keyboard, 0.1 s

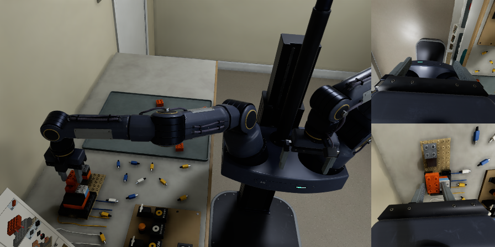R -344 797 665, 0 100 0, 99 0 -12, 42. L 360 642 597, 0 100 0, -99 0 12, 110. Base. Camera 906, 2 64 77, 100 -4 0

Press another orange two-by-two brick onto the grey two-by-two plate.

R> r4
